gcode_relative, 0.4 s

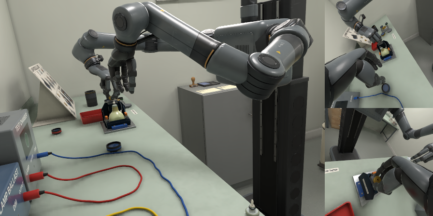R 584 -222 121, 1 1 -100, -55 83 0, 19, tips 17 29 123, 25 65 124, 6 62 124, -14 43 57. L 583 37 187, 0 0 -100, -17 99 0, 30, tips 17 -24 123, 26 -70 125, 6 -71 125, -13 -40 67. Base. Camera 794 788 322, -38 -89 -26, -90 42 -10

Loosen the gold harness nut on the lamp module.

T1 G91 G1 X-0.5 Y-0.1 Z0.0 A0.0 B0.3 C0.1 S28.0
T1 M100 (thumb) -0.3 -6.4 0.4
T1 M100 (index) 0.2 5.7 -0.1
T1 M100 (middle) 0.0 7.0 0.1
T1 M100 (ring) 0.1 0.5 2.4
T2 G91 G1 X-0.1 Y0.3 Z0.4 A0.0 B0.0 C0.0 S30.7
